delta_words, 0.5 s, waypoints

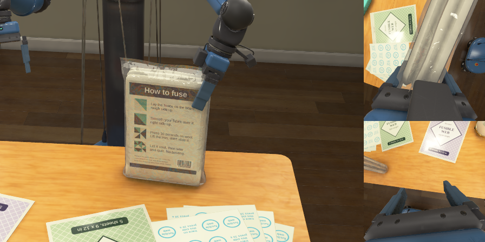R -420 721 1260, 17 88 -44, -96 5 -27, 94. L 71 706 1145, -37 91 -21, -8 19 98, 81. Camera 1867, 3 56 83, 100 -5 0

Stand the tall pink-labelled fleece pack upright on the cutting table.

R right 0 L right 0 close 33
